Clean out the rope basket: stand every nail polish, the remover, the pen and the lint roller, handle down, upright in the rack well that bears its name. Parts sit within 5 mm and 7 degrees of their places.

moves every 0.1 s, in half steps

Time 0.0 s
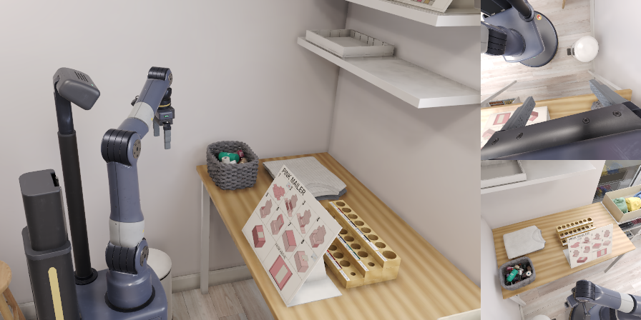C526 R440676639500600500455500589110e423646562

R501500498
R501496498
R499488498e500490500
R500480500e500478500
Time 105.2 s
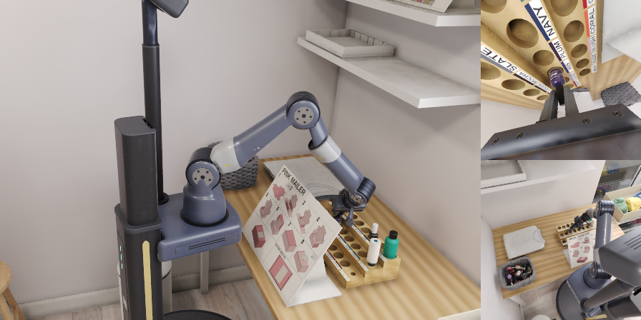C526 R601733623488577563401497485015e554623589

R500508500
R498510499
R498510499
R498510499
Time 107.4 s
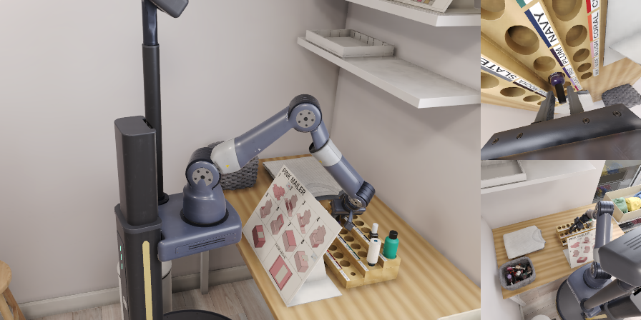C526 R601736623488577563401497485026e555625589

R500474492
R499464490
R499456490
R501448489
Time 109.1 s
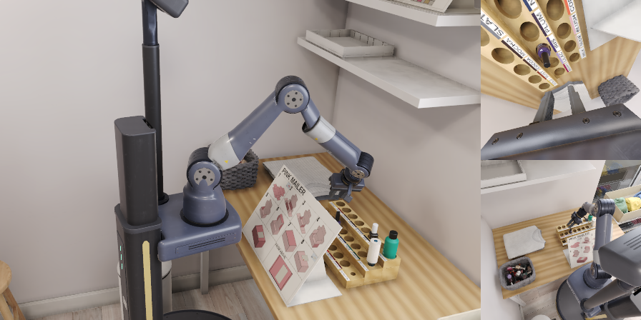C526 R598718632484583554401490487030e544612597

R460482586479506506500
R458482585480506504503
R455480583482506501500
R454480580483508499500
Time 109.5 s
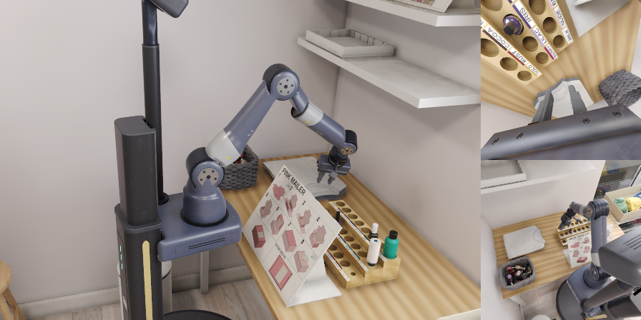C526 R589714651484590541401485494033e536606609

R450480579487508498500
R447478577488508495504
R446476572488508495500
R442474573490508494500
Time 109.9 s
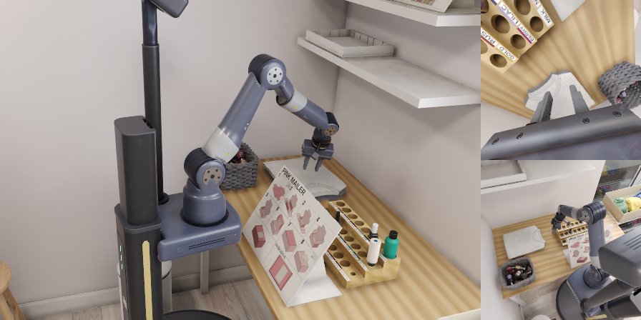C526 R578709668489594533401488502037e526601618

R439476569492508494500
R440480567493508491503
R441490565496508493500
R438496566498508494500
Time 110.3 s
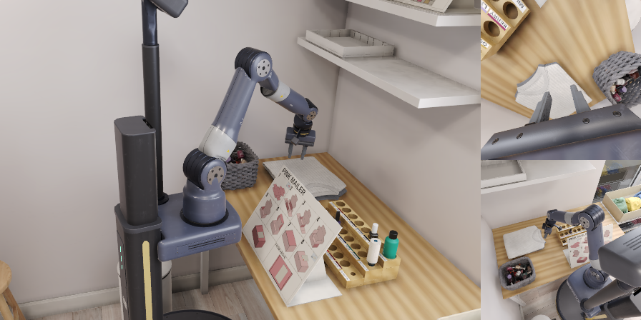C526 R564706684497596528401494509040e515598623

R438500566500508494500
R436504562500508494500
R434512560502508493500
R432520561503508495500
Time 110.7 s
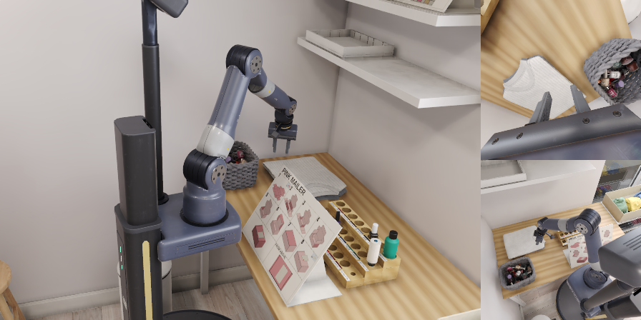C526 R550707698503596528401499515040e508598629

R430526560503508497500
R427532558505506496500
R426536554505506496500
R425536550506504498500
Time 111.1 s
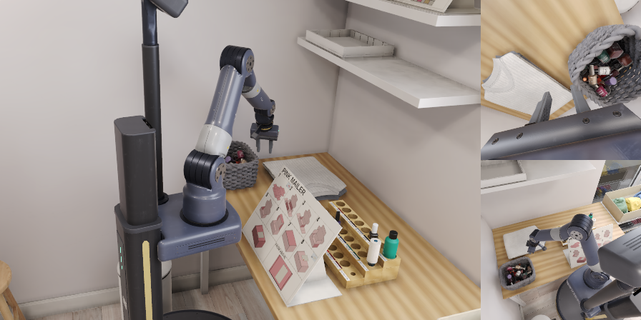C526 R535714711508595530402502520040e503600638

R422538547506504500500
R421536543506504500500
R427536537506502500500
R436538531507500502500
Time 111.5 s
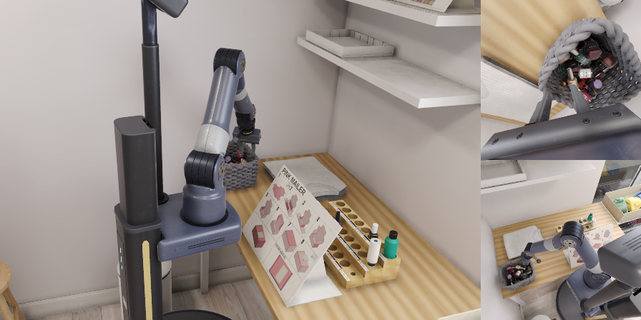C526 R518723721509594533403501523040e497605647

R459538518
R483534505
R496524499
R499514498
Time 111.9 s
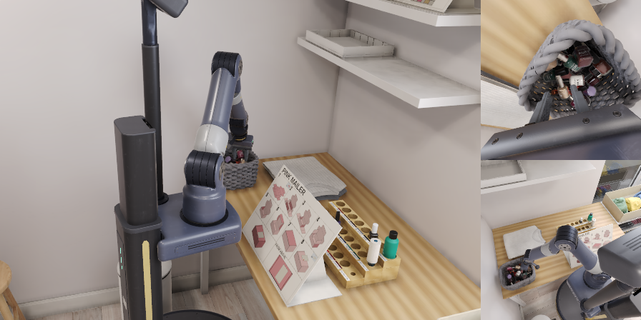C526 R512730724508593535403500523040e495609652

R499506498
hold
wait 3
R501498498
R503498497
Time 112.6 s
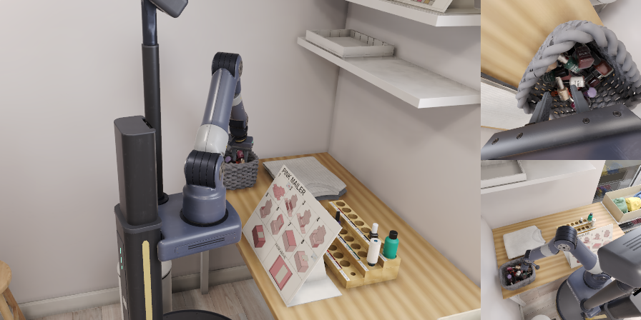C526 R512731724508593535403500523040e495609653

hold
hold
hold
R499500498
R499502498499502498500
